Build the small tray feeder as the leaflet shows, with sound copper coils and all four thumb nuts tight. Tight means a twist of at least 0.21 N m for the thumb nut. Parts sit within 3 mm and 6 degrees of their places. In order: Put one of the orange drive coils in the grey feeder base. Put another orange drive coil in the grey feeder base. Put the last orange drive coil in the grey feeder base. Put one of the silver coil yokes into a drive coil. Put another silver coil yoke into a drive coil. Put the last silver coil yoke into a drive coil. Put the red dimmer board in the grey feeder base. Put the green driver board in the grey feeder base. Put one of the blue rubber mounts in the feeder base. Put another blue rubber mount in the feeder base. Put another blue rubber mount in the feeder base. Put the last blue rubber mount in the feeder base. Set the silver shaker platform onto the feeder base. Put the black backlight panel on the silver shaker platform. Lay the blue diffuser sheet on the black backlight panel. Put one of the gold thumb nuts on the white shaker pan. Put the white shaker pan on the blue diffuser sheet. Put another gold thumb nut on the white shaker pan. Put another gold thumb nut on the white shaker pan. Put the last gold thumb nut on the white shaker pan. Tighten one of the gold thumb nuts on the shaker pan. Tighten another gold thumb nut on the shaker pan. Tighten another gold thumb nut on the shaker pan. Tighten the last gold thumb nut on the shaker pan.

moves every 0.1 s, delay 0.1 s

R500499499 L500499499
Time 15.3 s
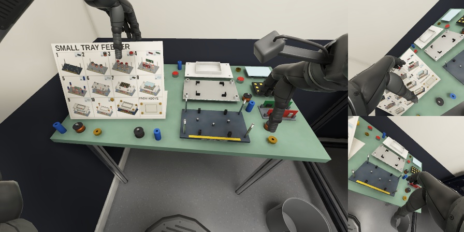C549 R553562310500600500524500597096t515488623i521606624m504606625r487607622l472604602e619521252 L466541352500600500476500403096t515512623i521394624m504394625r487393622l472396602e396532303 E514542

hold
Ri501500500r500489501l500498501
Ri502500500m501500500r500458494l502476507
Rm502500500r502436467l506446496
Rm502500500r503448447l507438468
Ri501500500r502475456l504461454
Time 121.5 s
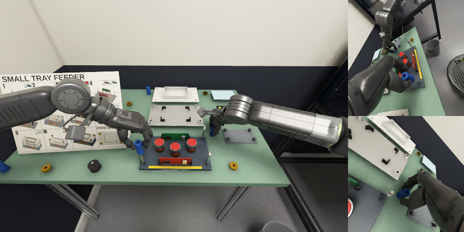C542 R542615357500600500501500600020t515528624i524562626m506563625r490540566l478539560e608560288 L471592319505600497403504475015t515468624i524438625m506440624r490457556l478458551e379545276 E501535

Rm500495500
R500499499m500495500 L500499499
Rm500495500
Rt501506499i499498500m500499499
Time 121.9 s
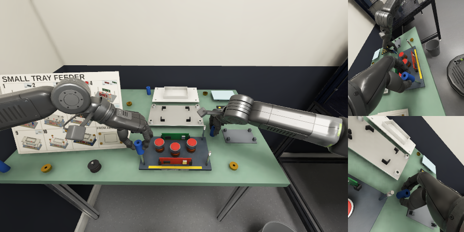C542 R542615357500600500501500600018t515526625i524561625m506558626r490540566l478539560e608560288 L471592319505600497403504475015t515468624i524438626m506440624r490457556l478458551e379545276 E501535

Rt501511498i499496499m500498498r500500498l501500498
R500499498t501515496i499494498m500497497r500500497
Rt500512497l501500497
R500499499i499493498m500495498r500500497l501500497
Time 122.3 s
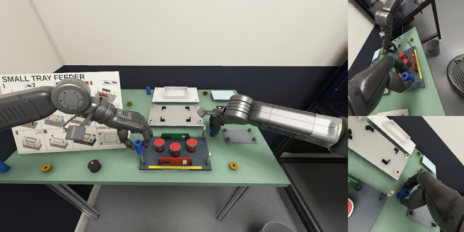C542 R542615357500600500501500600015t515529624i524560625m506557625r490540564l479539558e608560288 L471592319504600497403504475015t515468624i524438626m506440624r490457556l478458551e379545276 E501535

Rm500494498r500500497
Rl500500498
Rr500500497l500500498
R499493498 L500506499
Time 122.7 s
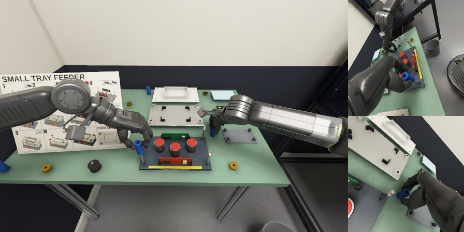C542 R542615357500600500501500600014t515529624i524560625m507557625r490540561l479539555e608560288 L471592319504600497403504475015t515468624i524438626m506440624r490457556l478458551e379545276 E501535

R498483497r500501497l500501498e500490501 L500519499i498509497m500505499
R494470495e499484502 L500530499e500509502
R490459491e497480503 L500536498t503485495e501511502
R484452487r499501498l500501498e494478504 L500534499e501511503
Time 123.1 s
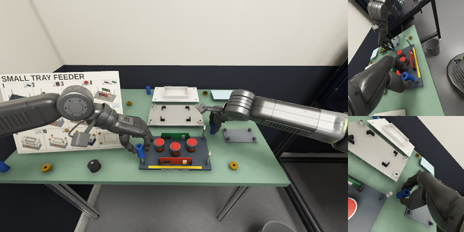C542 R541606355500600500501500600014t515529624i524560625m507557625r490541558l479540553e608554288 L471601318504600497403504475015t515468624i524437626m506439625r490457556l478458551e379548276 E501535

R481449484e490475506 L500529499
R479454483t501512497 L500518499
R478463482t501514497i498493498m499494497r500502499l500501499
R482483485t501512497
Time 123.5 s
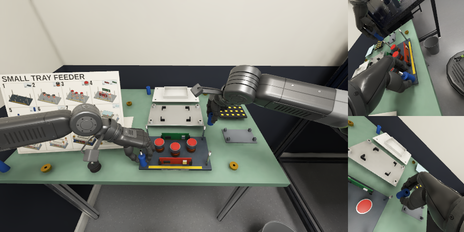C542 R533587349500600500501500600014t515529624i524560625m507557625r490542556l478541551e604545291 L471612318505600497403504475015t515468624i524437626m506439625r490457556l478458551e379551277 E501535

R491506492t501511498i499494498m499495498 L500499499
R498515498t501511497
R500510499
hold
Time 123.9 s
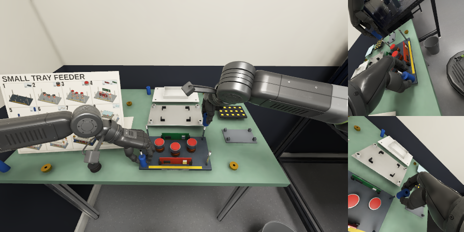C542 R529589347500600500501500600014t515529625i524560625m506557625r490543556l478542550e602546292 L471612318505600497403504475015t515468624i524437626m506439625r490457556l478458551e379551277 E501535

hold
hold
R502500501500500502500 Lt501493498i499505498m500503498
R502501502500500504500 L500498499t500501500i500501500m500501500
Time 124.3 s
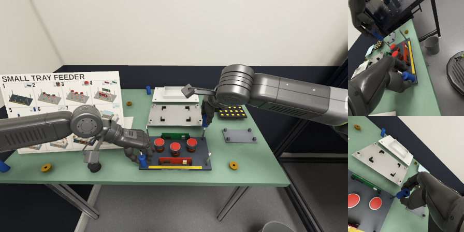C542 R529589347499600500501500600014t515529624i524560626m506557625r490543556l478542550e603547291 L471612318505600497403504475015t515468624i524437626m506439625r490457556l478458551e379551277 E501535

R502505501 Li500499500m500499500
R501507500 L500495499t500501500i500498500m500498500
R500506499 L500484499t500502500i500498500m500498500
L500472501500499500500t500499500i500501500m500500499
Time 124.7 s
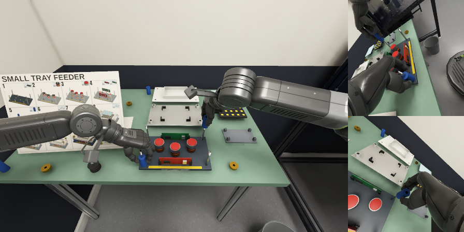C542 R529592347497600500501500600014t515529624i524560626m506557625r490543556l478542550e604549291 L471609318504600497403504475020t515470624i524434626m506437625r490457556l478458551e379551277 E501535

L498464512501494501500t500505500i500496500m500494500r500501501l500501501
L494464525502489501500t500507500i500493500m500491500r500503503
L483473531502486501500r500502506l501502505
L471484529503486501500i500497500r500501504l501501504e493491489
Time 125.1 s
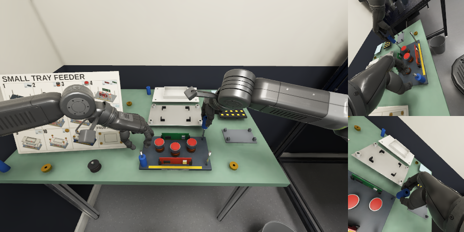C542 R529592347497600500501500600015t515529624i524560626m506557625r490543556l478542550e604549291 L469597326504600499406504466030t515475624i524430626m506430625r490459558l478459552e379547277 E501535

L458492519503485502500t500502500r500500503l501501506e485495478
L450497507503485502500r500500502
R500498498 L446500498503485502500r500500502l500501504
L445501495503485503500r500500502l500500502
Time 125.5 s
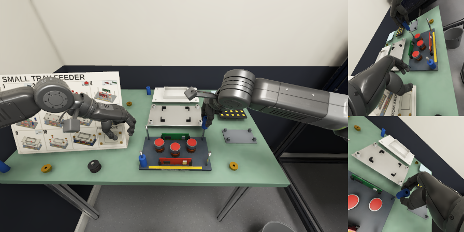C542 R529592347497600500501500600015t515529624i524560626m506557625r490543556l478542550e604549291 L448595332501600504417503444035t515478624i524428626m506428625r490460563l479461558e371546264 E501535

L447501493502486503500r500500502l500500501
L447502492502486503500r500500502
L447503491502486503500r500500502
L448503490502485503500
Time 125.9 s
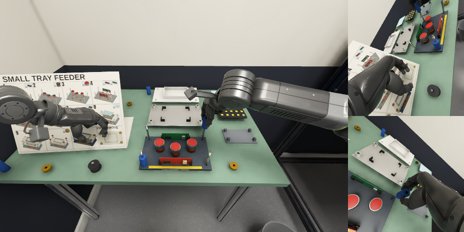C542 R529592347497600500501500600015t515529624i524560626m506557625r490543556l478542550e604549291 L426596330496600507430503428035t515478624i524428626m506428625r490460565l478461559e364551247 E501535

L448503490502485503500
L448503490501485503500
L448503489501486503500
L447503489501486504500
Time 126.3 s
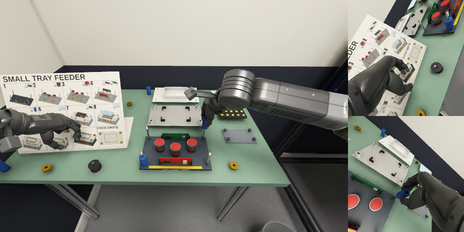C542 R529592348497600500501500600015t515529624i524560626m506557625r490543556l478542550e604549291 L403598326491599508447502415035t515478624i524428626m506428625r490460566l478461559e362555232 E501535

L447503489501485504500e499509471
Ri498493497 L448503489501485504500e501510475
Re501497499 L449503489501485503500e500510477
L448502490501485503500e502507480
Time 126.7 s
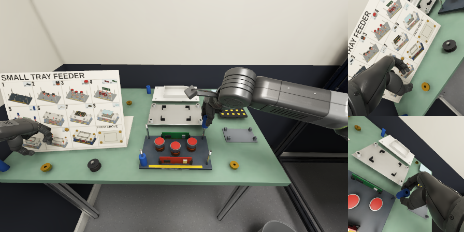C542 R529591347497600500501500600015t515529624i524560625m506557625r490543556l478542550e604548291 L384598321485599507464501407035t515478624i524428626m506428625r490460566l478461559e362556222 E501535

L449502490501486504500e502505484
L448504489500486504500e502504487
L449504490500486504500e502504489
L452506491500486504500
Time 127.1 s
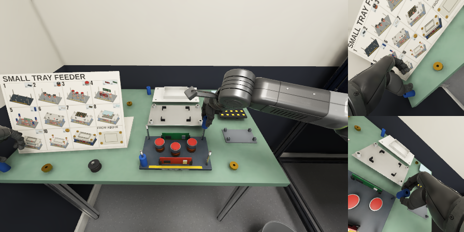C542 R529592348497600500501500600015t515529624i524560625m506557625r490543556l478542550e604548291 L359601317479598503486501401035t515478624i524428626m506428625r490460566l478461559e363560215 E501535

L464511492500488503500
L476515494500491502500
L489511497
L497503499500499501500
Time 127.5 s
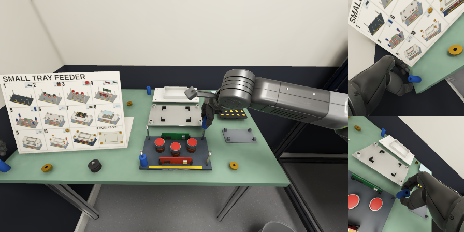C542 R530592348497600500501500600015t515529624i524560625m506557625r490543556l478542550e605548291 L347607315477597500499500400035t515478624i524428626m506428625r490460566l478461559e363560213 E501535

hold
Rt500511497i499493498
hold
hold
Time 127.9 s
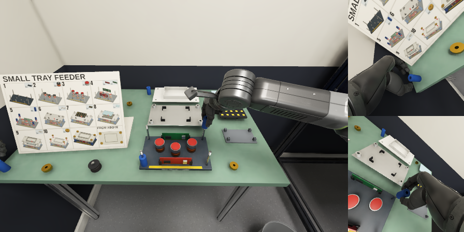C542 R530592348497600500501500600015t514529624i524560625m506557625r490543556l478542550e604548291 L347607315476597500499500400035t515478624i524428626m506428625r490460566l478461559e363560213 E501535

hold
R501499500 L502498500
hold
hold
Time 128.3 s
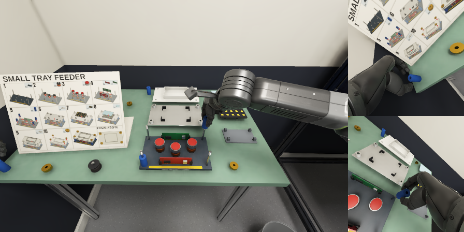C542 R530592348497600500501500600015t514529624i524560625m506557625r490543556l478542550e604548291 L347607315476597500499500400035t515478624i524428626m506428625r490460566l478461559e363560213 E501535

hold
R501513499 L500512500t500495500i500507499m500505500
R501526499 L500523500
R502536500t501512497i499493498 L500522499i500506500m500505500
R502536500t501511497m500496498 L501511500t500496500i500504500m500505500
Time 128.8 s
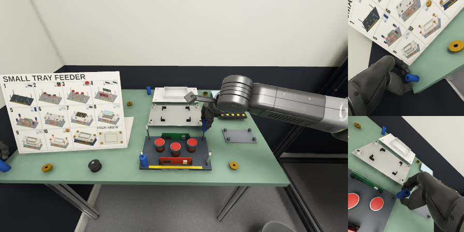C542 R530599348497600500501500600015t514529624i524560625m506557625r490543556l478542550e605553291 L347613315476597500499500400026t515474624i524434625m506432625r490460566l478461559e363560214 E501535

R501532499 L501503499t500496500i500504500m500505500
R501524499 L501500499t500496500i500505500m500505500
R501513500 Lt500501500i500505500m500505500
Lt500501500i500499500m500505500
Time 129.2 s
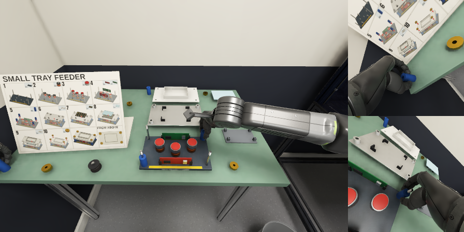C542 R530611348497600500501500600015t514529624i524560625m506557625r490543556l478542550e605559291 L347615315476597500499500400019t515472625i524438626m506437625r490460566l478461559e363560214 E501535

Lt500495499i499501499m500501499
Rt501512497 Lt501487497i499503499m500502499r500500498l500500498
Lt501485496i499506498m500502498r500500497l501500497
Rt501506499i499497499m500498499 L502493500t501491498i500504499
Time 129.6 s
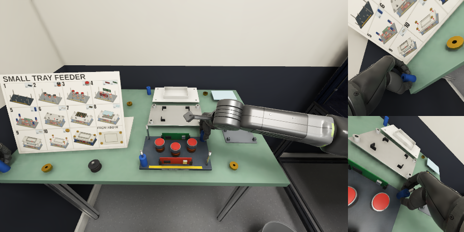C542 R530612348497600500501500600015t514528624i524559625m506557625r490543556l478542550e605559291 L347615315476597500499500400017t515470624i524438625m507438625r490460565l478461558e363560214 E501535

R501499499t500499500i500499500m500499500 L503483500t501491498i499505498m499504498r500500497l501499497
R501498499i500501500m500501500 L510474503t501490498i499506499m499505498r500500497
Rt500498500i500502500m500502500e499496501 L523470507i499506498l500500498
R501492500t500498500i500502500m500503500 L537471511t501489497m500505498r500500497l500500498
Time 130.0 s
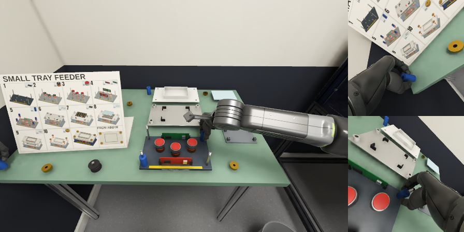C542 R530611348497600500501500600018t514527625i524561626m506558625r490543556l478542550e605558291 L350608316476597500499500400016t515470624i524439625m506438625r490460561l479460555e363560214 E501535

R501481500t500498500i500503500m500503500 L545476514i499507498l500500498
R506472499t501494500i500508500m500511500r500498504l500498503 L550481516t502487496m500506498r500499497l500499498
R517470499t501496500i500508500l500499503 L551483516t502485496i499508498m500507498l500499498
R530474499t501499500r500498507l501498506 L552483516t502485495m500507497
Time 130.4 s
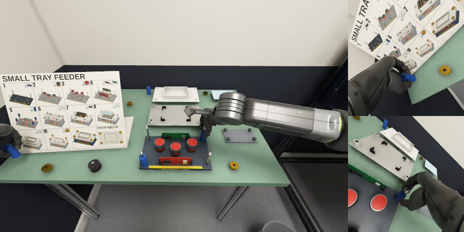C542 R530605348497600500501500600024t514524625i524564626m506562625r490543556l478542551e605555291 L366600321476597501499500400016t515470624i524439625m506438625r490460558l479460553e362558220 E501535

R540483499l501499503e525492477 L552483516i498508497r499499499
R546490499r500500503l500500502e528495472 L552483516l500499499
R548495499r500500502l500500502e527499470 L551483516
R543500498r500500502e522502473 L551484515r500499499
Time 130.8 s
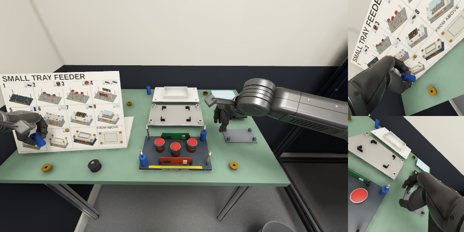C542 R545597348497600500501500600032t515523624i524570626m506570625r490541563l478540556e615551282 L387593328476597500499500400015t515469624i524440625m507439625r490459557l478459551e362554234 E501535

R533509498r500500502 L552484515e510483544
R521511499r500500502l500500502 L552485515e513481545
L553485515e517480546
R502501499 L553487514e521483545
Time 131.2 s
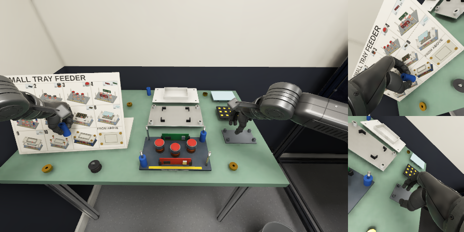C541 R559601348496600500501500600032t515523625i524570626m506570625r490541565l478540559e622554273 L410587336476597500499500400015t515469624i523440625m507439625r490458556l478458551e368546257 E501535

Rl501499501 L552486513e524483543
L552488511e528482542
L554489510e533482542
L555491509e535484540
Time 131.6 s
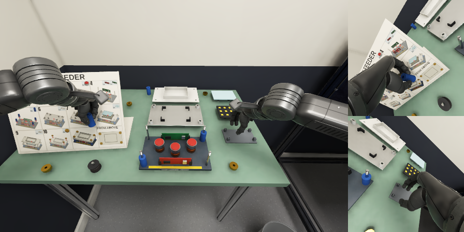C542 R559601347497600500501500600032t515523625i524570626m506570625r490541566l479539560e623553272 L429582341476597500499500400015t515469624i523440625m507439625r490458556l478458551e376540270 E501535

L555492509e538487538
L554494507e540489535
L554496506e541491532
L551502506501500499500e542492528
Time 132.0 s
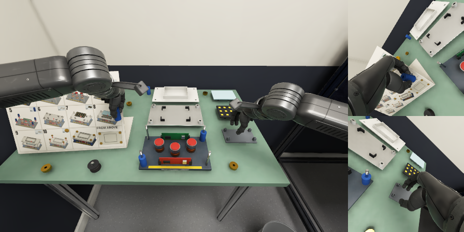C542 R559600347497600500501500600032t515523625i524570626m506570625r490541566l479539560e622553272 L455579345476597500499500400015t515469624i523440625m507439625r490458556l478458551e396533289 E501535

L545512505
L532521503
L516524501
L504519500
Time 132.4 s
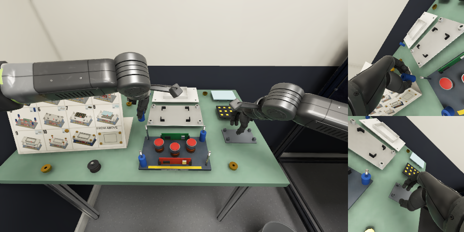C542 R559601347496600500501500600032t515523625i524570626m506570625r490541566l479539560e622553272 L471585347476597501499500400015t515469624i523440625m507439625r490458556l478458551e407535297 E501535

hold
hold
hold
L500499499
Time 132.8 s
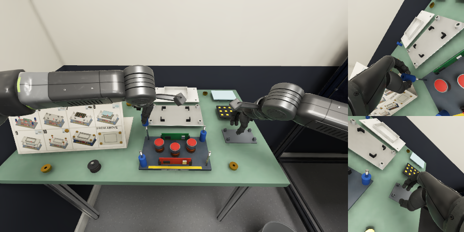C542 R559601347497600500501500600032t515523625i524570626m506570625r490541566l479539560e622553272 L472589347476597501499501400015t515469624i523440625m507439625r490458556l478458551e407536297 E501535

hold
hold
L498499499
R498499499 L497500498
hold
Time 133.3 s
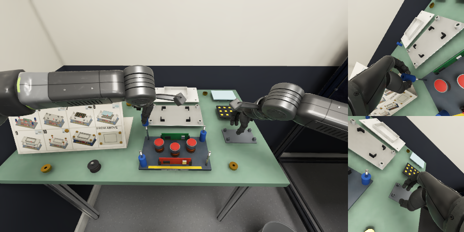C542 R559601347496600500501500600032t515523625i524570626m506570625r490541566l479539560e622553272 L472589347476597501499501400015t515469624i523440625m507439625r490458556l478458551e407536297 E501535

L499499499
R499498499
hold
hold
L500500499501500499500
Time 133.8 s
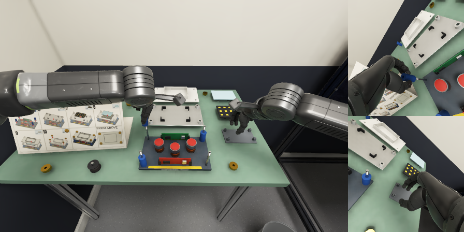C542 R559601347496600500501500600032t515523625i524570626m506570625r490541566l479539560e622553272 L472589347476597501499501400015t515469624i523440625m507439625r490458556l478458551e407536297 E501535

L500502499502500497500
L500505498
L499507499501500499500
L499505499
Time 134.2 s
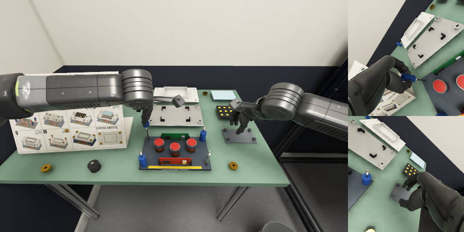C542 R559600347496600500501500600032t515523625i524570626m506570625r490541566l479539560e622553272 L472591347479598503499502400015t515469624i523440625m507439625r490458556l478458551e406538297 E501535

hold
hold
L499512499
L499526499
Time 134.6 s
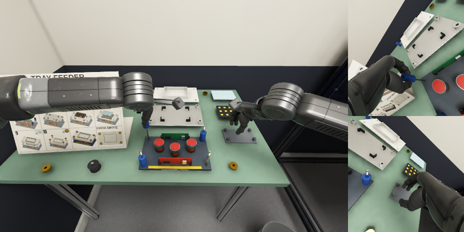C542 R559600347496600500501500600032t515523625i524570626m506570625r490541566l479539560e622553272 L472592347479598503499503400016t515470624i523440625m507439625r490458556l478458551e406538297 E501535

L499536499e501517504
L500536499e502517504
L500531499e504515504
L499523499e501512502
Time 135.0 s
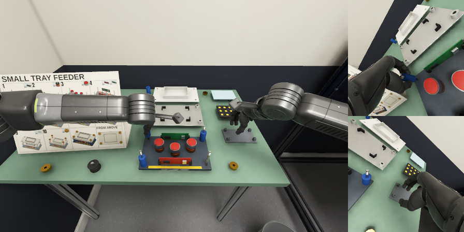C542 R559600347496600500501500600032t515523625i524570626m506570625r490541566l479539560e622553272 L472608347479598502499502400016t515470624i523440625m507439625r490458556l478458551e407546299 E501535

L499512499
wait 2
Lt502489497i499506498m499505498r500499500
L499498499t500496499i500502499m500502499
Lt500501500i500499500m500499500r500501500
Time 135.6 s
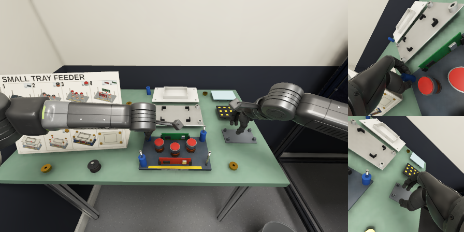C542 R559601347496600500501500600032t515523625i524570626m506570625r490541566l479539560e622553272 L472612347479598503499503400016t515470624i523440625m506439625r490457556l478458551e407548299 E501535

L500496499t500501500i500499500r500501500
L500485499t500502500i500498500m500498500
L499473499t500499500i499500500m500500499
L494461499t500503500i500497500m500497500
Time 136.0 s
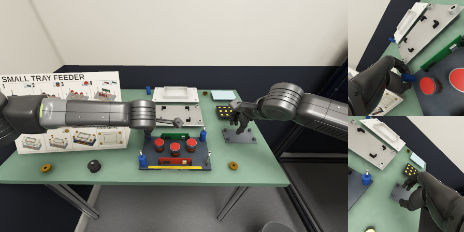C542 R559601347496600500501500600032t515523625i524570626m506570625r490541566l479539560e622553272 L472606347479598503499503400021t515472624i524437625m506436625r490458556l478458551e406545299 E501535

L488457499t500507500i500491500m500492500r500500503l500501503e489476490
L478457500r500501504e481478485
L469463499t501504500r500503505l501502506e475484481
L468478499r500501506l500501503
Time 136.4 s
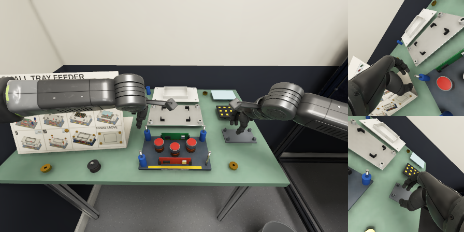C542 R559600347496600500501500600032t515523625i524570626m506570625r490541566l479539560e622553272 L466591347479598503499503400034t514478624i524429625m506429625r490459559l478459553e402538295 E501535

L474492500l500500503
L485500500r500499503l500500502
Lr500500502
hold
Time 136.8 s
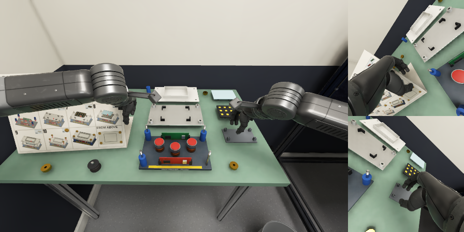C542 R559600347497600500501500600032t515523625i524570626m506570625r490541566l479539560e622553272 L457587347479598503499503400035t515479624i524428625m506429625r490460565l478460558e394537289 E501535

Lr500500501l500500501
hold
B503498500
Ll501501501 B512491500
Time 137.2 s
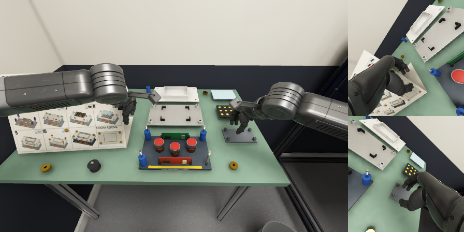C542 R559600347497600500501500600032t515523625i524570626m506570625r490541566l479539560e623553272 L457587347479598503499503400035t515479624i524428625m506429625r490460566l478460559e394537290 E501535

B525482500
B536473500
B543468500
L503501503 B544467500
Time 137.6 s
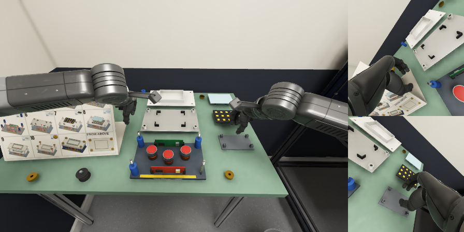C542 R560600348497600500501500600032t515523625i524570626m506570625r490541566l479539560e621553271 L458587348479598503499503400035t515479624i524428625m506429625r490460566l479461559e393537288 E501535

B542468500
B535474500
B525482500
B512491500
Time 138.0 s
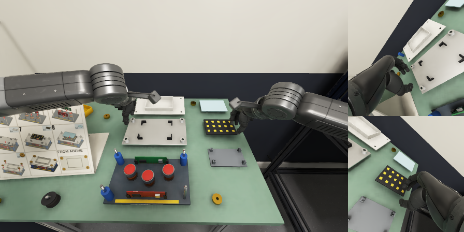C542 R558601346496600499501501600032t515523625i524570626m506570625r490541566l479539560e620553269 L457588346479598502499502400035t515479624i524428625m506429625r490460566l479461559e392537286 E501535

hold
hold
hold
hold
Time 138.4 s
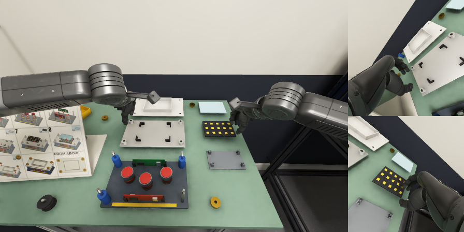C542 R559599347497600500501500600032t515523625i524570626m506570625r490541566l479539560e623553272 L457587347479598503499503400035t515479624i524428625m506429625r490460566l479461559e394537289 E501535

hold
hold
hold
hold
